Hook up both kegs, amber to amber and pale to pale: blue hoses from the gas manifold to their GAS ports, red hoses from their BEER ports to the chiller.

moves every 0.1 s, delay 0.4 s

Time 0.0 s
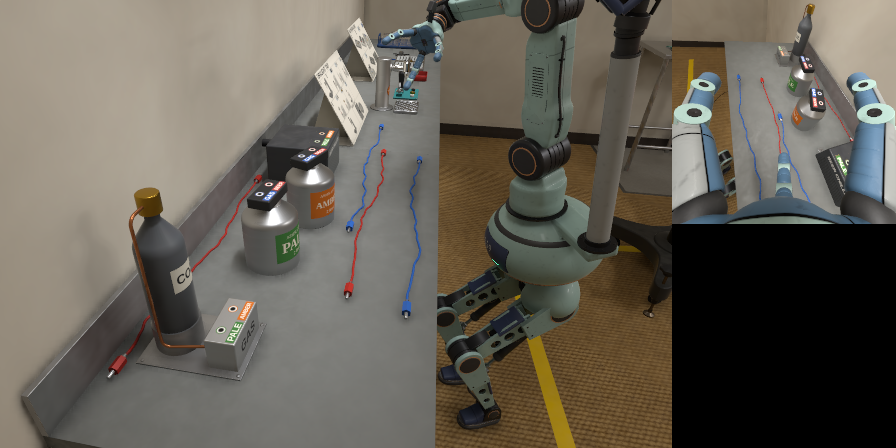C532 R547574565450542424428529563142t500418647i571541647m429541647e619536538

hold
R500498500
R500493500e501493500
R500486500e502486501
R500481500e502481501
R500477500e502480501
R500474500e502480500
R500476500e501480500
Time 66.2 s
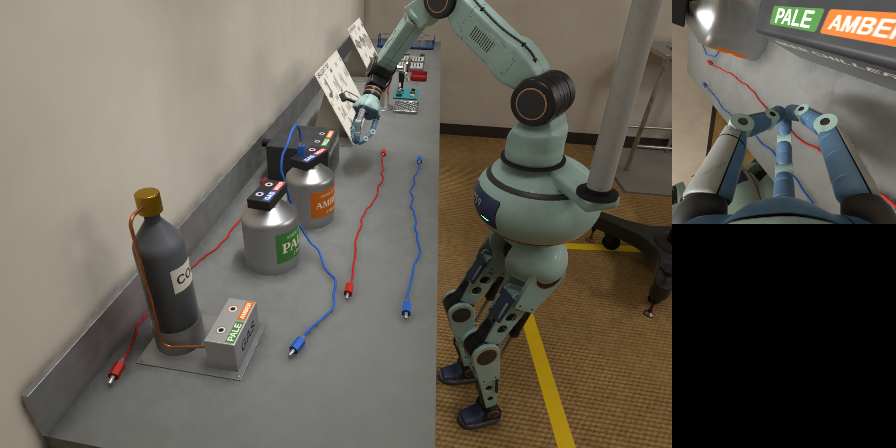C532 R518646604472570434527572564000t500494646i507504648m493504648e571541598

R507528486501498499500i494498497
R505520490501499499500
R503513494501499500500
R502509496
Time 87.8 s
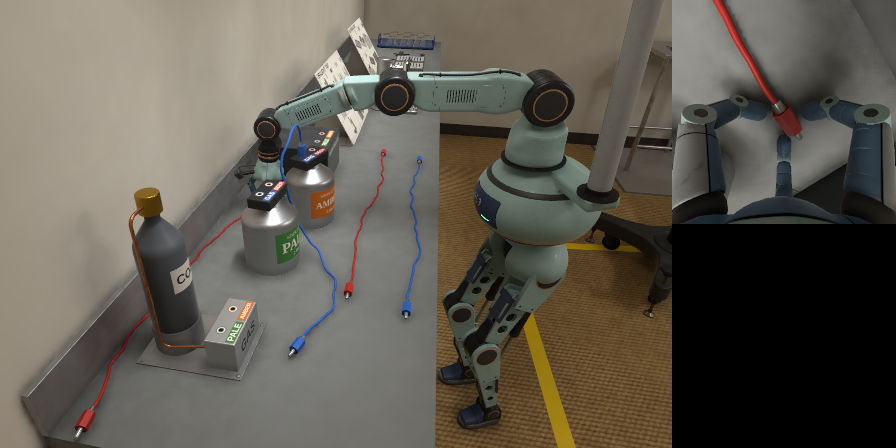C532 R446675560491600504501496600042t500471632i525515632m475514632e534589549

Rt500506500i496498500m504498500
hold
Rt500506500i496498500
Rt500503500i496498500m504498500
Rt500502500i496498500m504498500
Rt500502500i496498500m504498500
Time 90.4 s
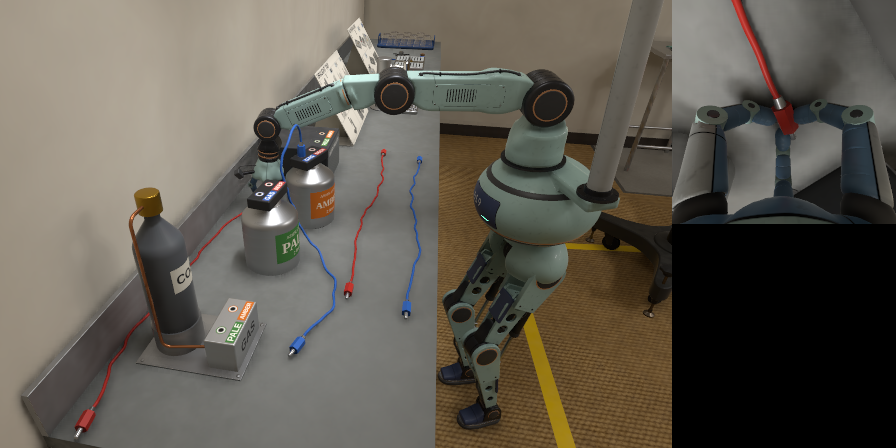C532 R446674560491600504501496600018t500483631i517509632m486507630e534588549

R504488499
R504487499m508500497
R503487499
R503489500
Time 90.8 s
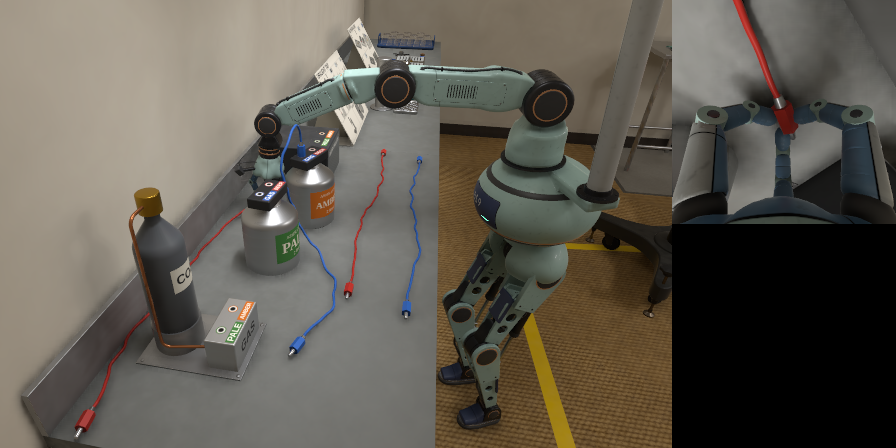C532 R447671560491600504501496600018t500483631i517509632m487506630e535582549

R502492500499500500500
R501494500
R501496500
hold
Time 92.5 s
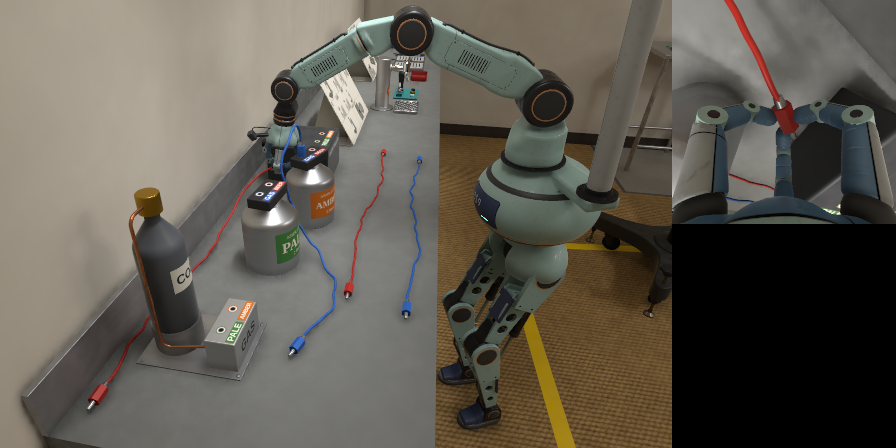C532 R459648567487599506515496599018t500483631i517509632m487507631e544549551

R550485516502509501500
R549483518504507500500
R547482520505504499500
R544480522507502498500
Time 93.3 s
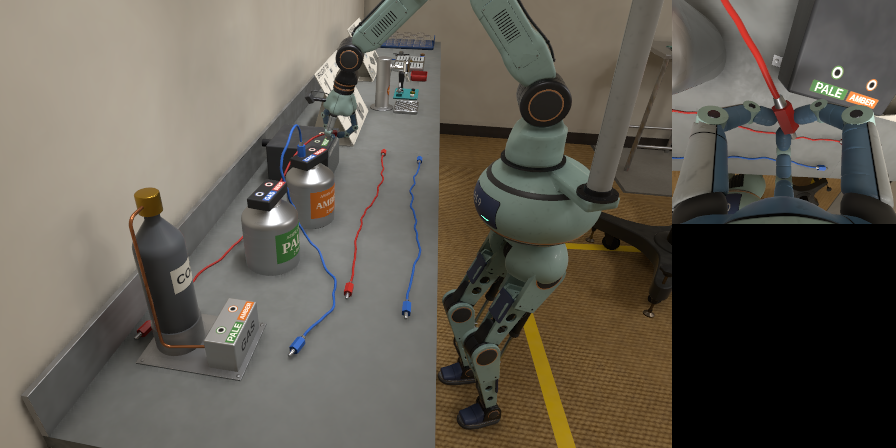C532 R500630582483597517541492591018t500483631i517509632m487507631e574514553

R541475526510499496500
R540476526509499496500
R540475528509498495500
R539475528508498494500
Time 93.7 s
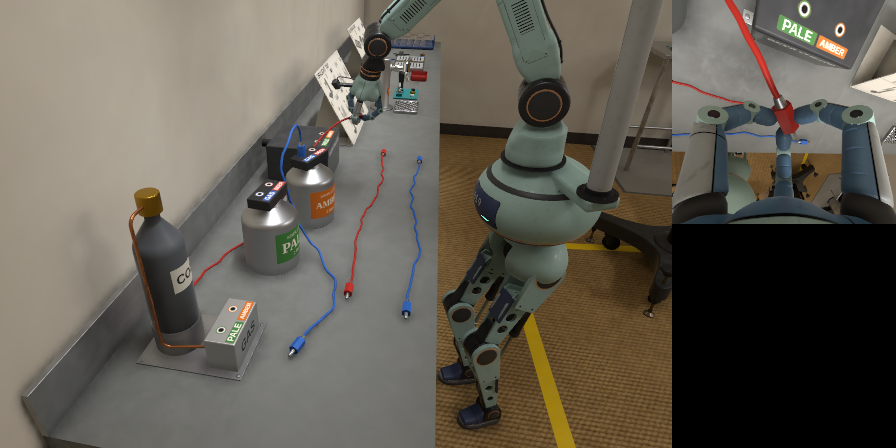C532 R519620593486595529540479589018t500483631i517509632m487507631e589505551

R539474529507499494500
R538473529506499493500m508502497
R538473531505499492500
R536473531505499492500
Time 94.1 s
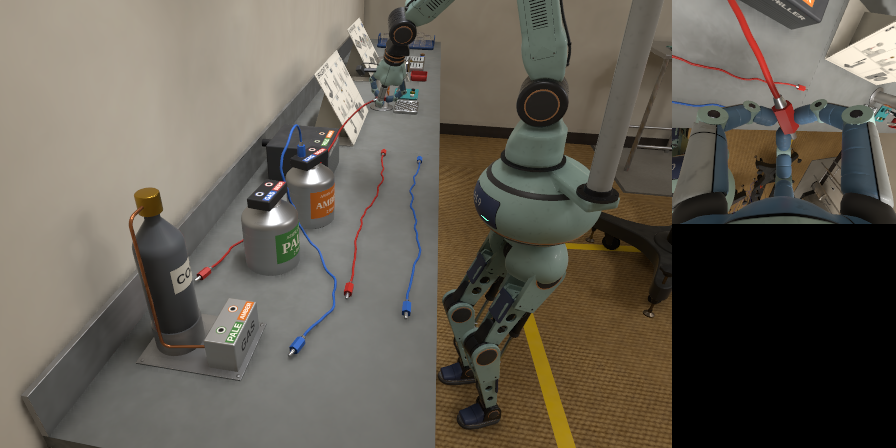C532 R537610604490591541536465586018t500483631i517509632m487507631e604500548

R536473530505499492500
R537473530505499492500
R537473531506500492500
R537473531506500491500
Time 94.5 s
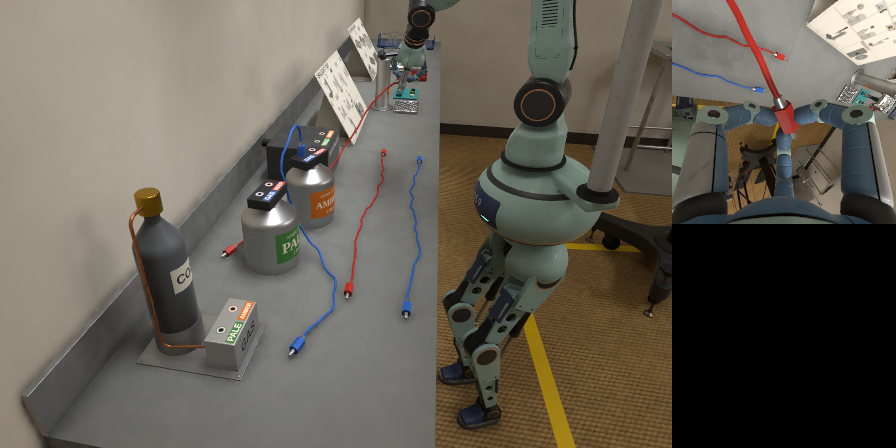C532 R554598617497588548531455584018t500483631i517509632m487507631e615497545

R537473531505499491500
R536473531505499492500
R537473531505499492500
R537473531505499492500
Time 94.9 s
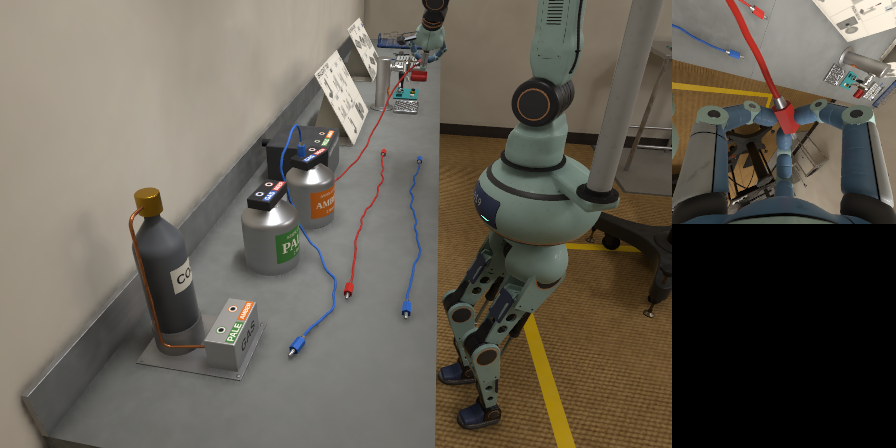C532 R573586631507583555524445580018t500484631i517510632m487507631e622497540

R537473531505500491500
R538472531505500491500
R537474530504500492500
R531478525504499493500
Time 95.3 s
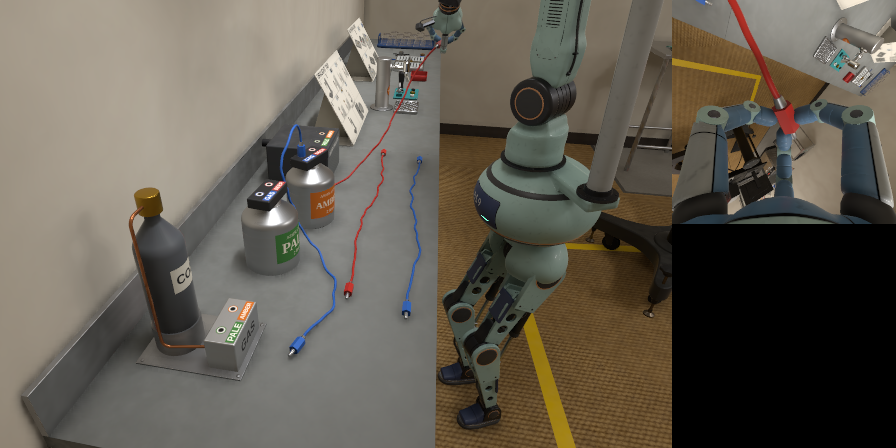C532 R587576642514579560516439577018t500484631i517510632m487507631e623497538

R524482521504499494500
R516487515503500496500
R511492510501501497500
R506496505501500498500
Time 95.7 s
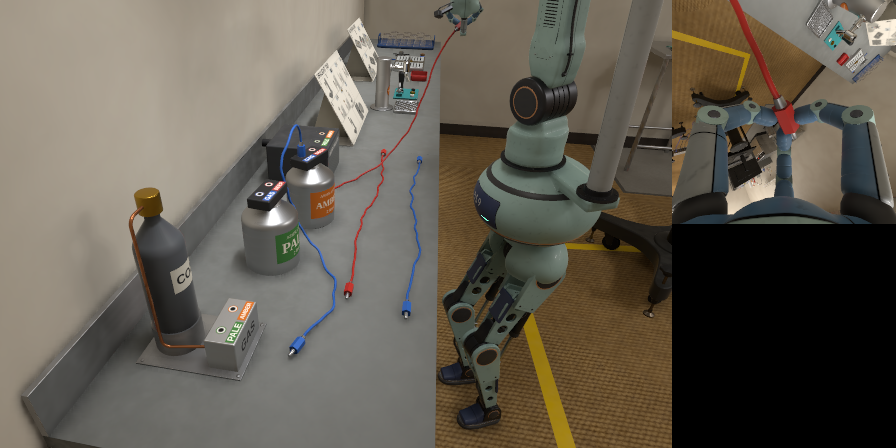C532 R604564655522573564509433574018t500484631i517510632m487507631e622497538

Rt500503498i486495491m507501498
hold
hold
hold
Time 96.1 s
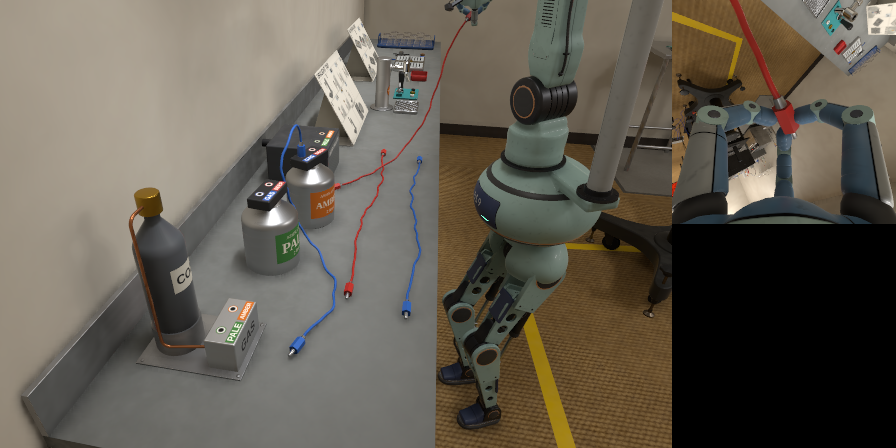C532 R612558662526570567504430571018t500484631i517510632m487507631e621497540

hold
R504498507
R509496516499499501500
R514495526498497501500
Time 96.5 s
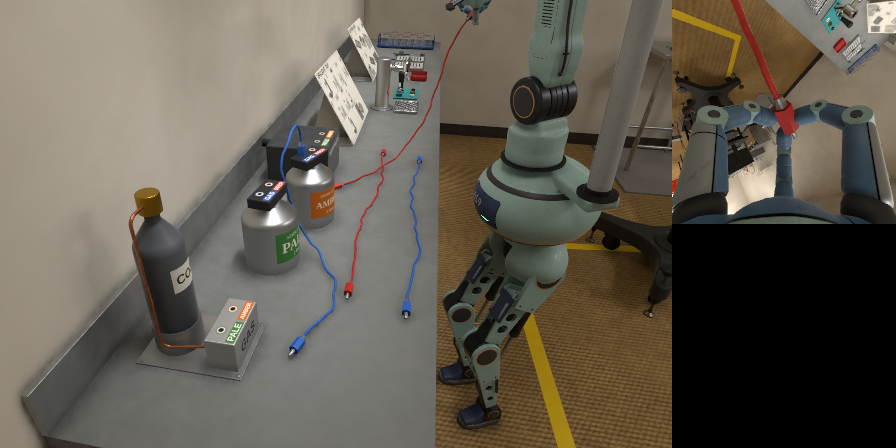C532 R612558662526569567503430571018t500483631i517510632m487508631e621497540

R517495534499496500500
R515500542498495500500
R508507546497494501500m508501497
R493519540497494500500
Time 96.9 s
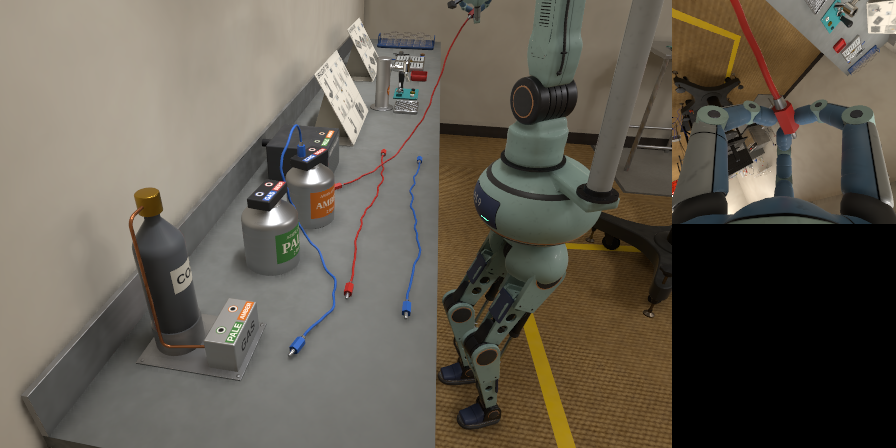C532 R615557667525570567503430572018t500483631i517510632m487508631e620497542

R478530530497493499500
R468536522496491499500
R465537518495490500500
R465538517495490500500
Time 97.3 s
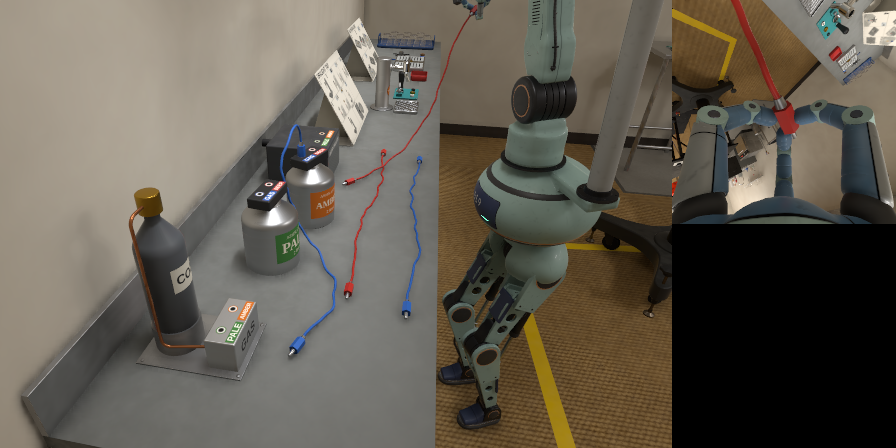C532 R619559685519573565497434575018t500484631i517510632m487508631e618498558

R465537516495490500500
R465537516495490500500
R465537516496490500500
R465538516496490501500
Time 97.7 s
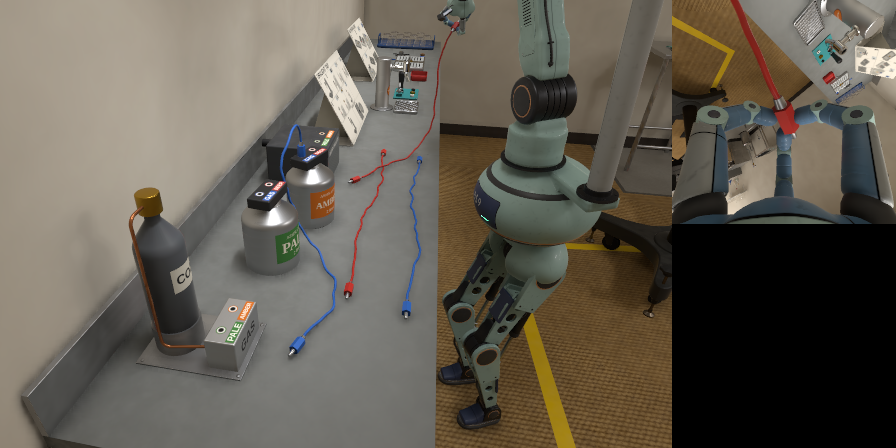C532 R605574694512578562486440579018t500483631i517510632m487508631e614503573

R465538517496490501500
R466537517496490501500
R468538517496490501500
R471541518497489500500
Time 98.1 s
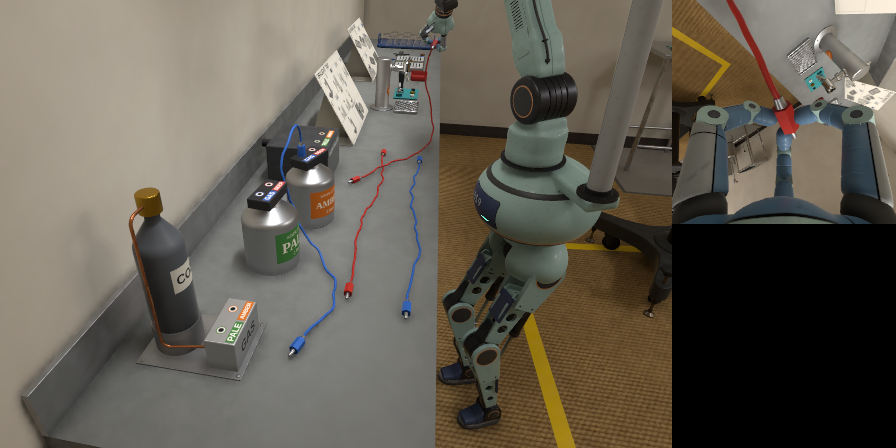C532 R590591702504582557474446580018t500483631i517510632m487508631e608510586

R476543519498489500500
R482546521498489499500
R489547523499489497500
R493549523499488497500i486495490
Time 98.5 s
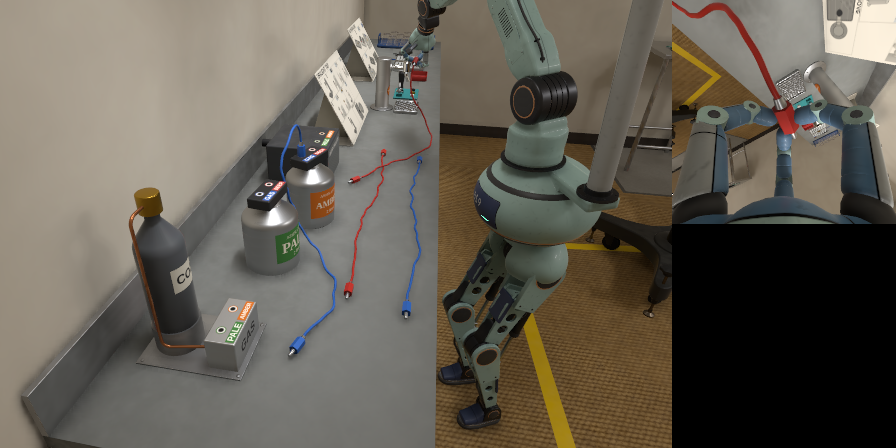C532 R575608709495586551463451579018t500484631i517510632m487508631e602521599

R496548523500488497500
R498549523500488496500t500502499
R498549523500489496500
R499549522500489496500m508501496
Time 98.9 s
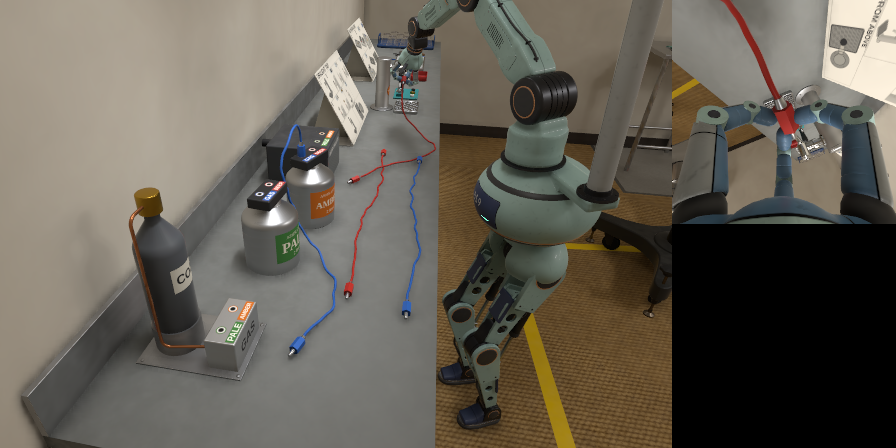C532 R568628719490588547448455573018t500484631i516510632m487508631e597536612

R500548520500489496500
R501543516501490497500i487494491
R501537513501491497500
R502527508501494498500
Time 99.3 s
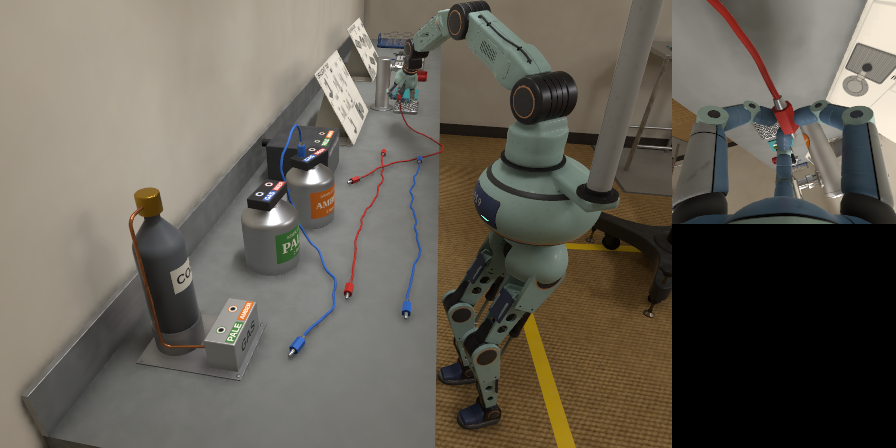C532 R566649729488589544434460563018t500483631i516510631m487508631e596557624

R502519505501496499500
R501511503
R501507502501499499500
hold
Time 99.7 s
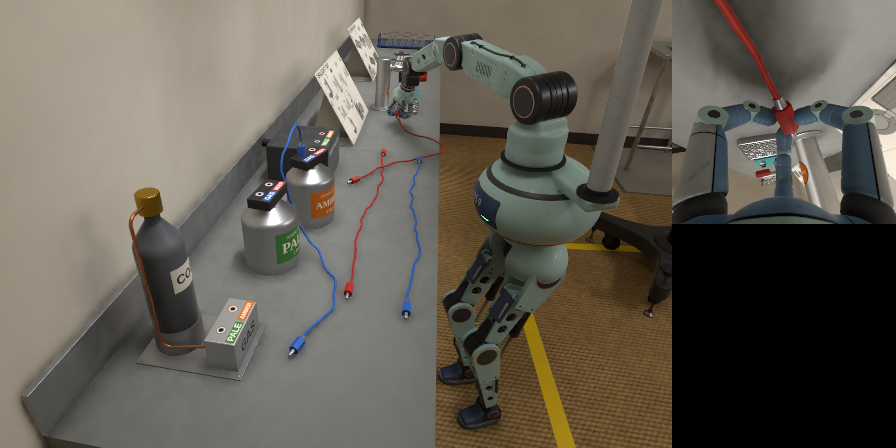C532 R566667736486590542423464553018t500483631i516510631m487508631e597581630

R500501501
Ri488494492
hold
hold
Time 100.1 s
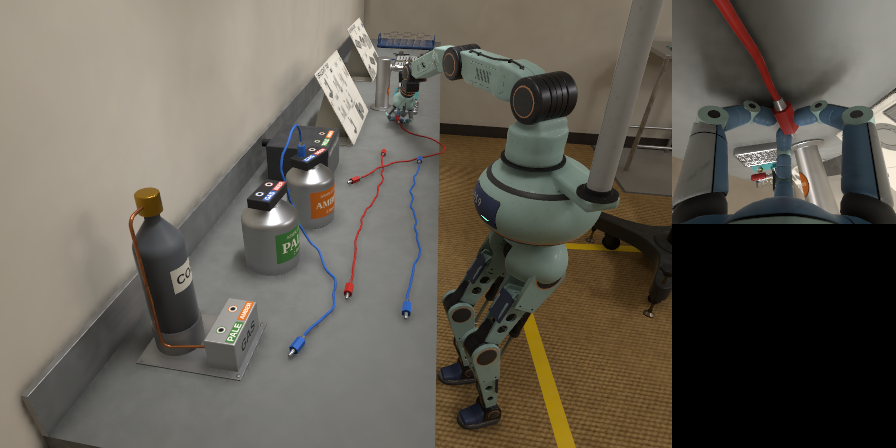C532 R567672737486590542421464550018t500484631i516510631m487508631e598589631

hold
hold
hold
hold
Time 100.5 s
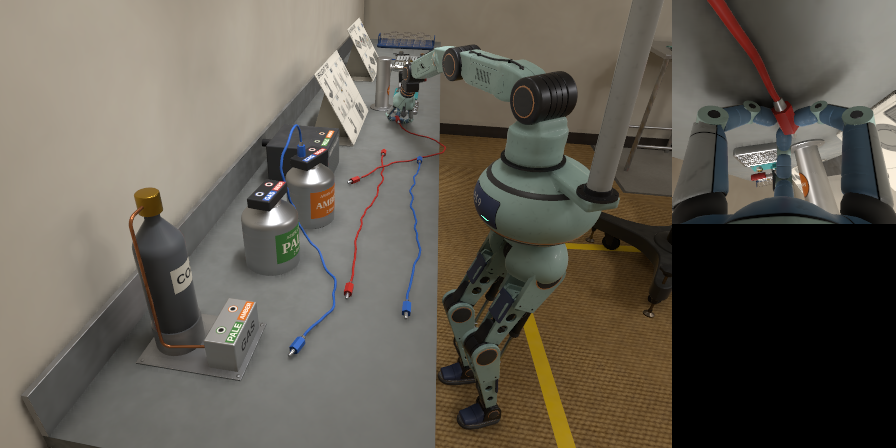C532 R567672737486589543421464550018t500484631i516510631m487508631e598589631

hold
hold
Ri488494493
hold
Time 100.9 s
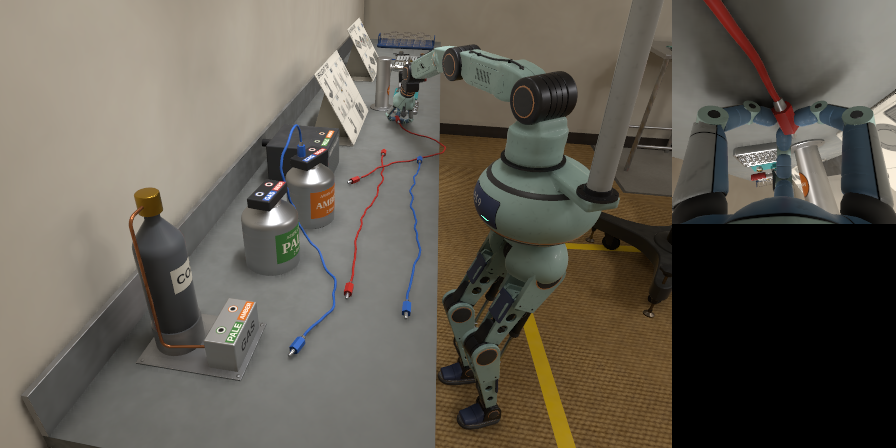C532 R567672737486589543421464550018t500484631i516510631m487508631e598589631

hold
hold
hold
hold
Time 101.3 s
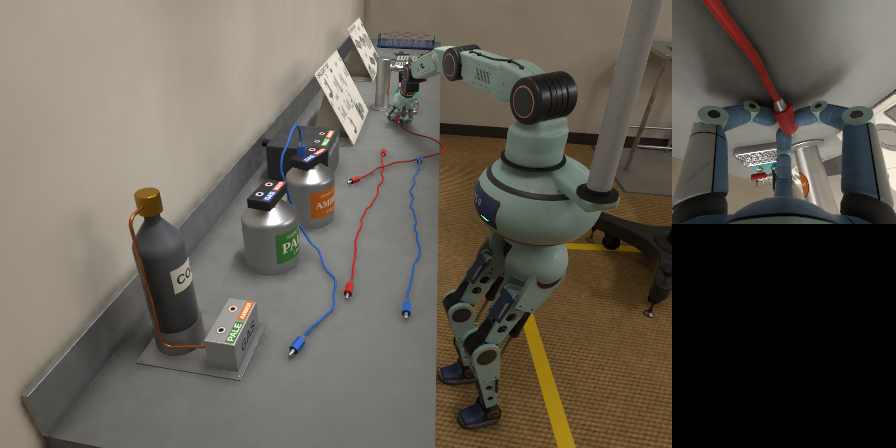C532 R567672737486589543421464550018t500484631i516510631m487508631e598589631

hold
hold
Ri489494493
hold
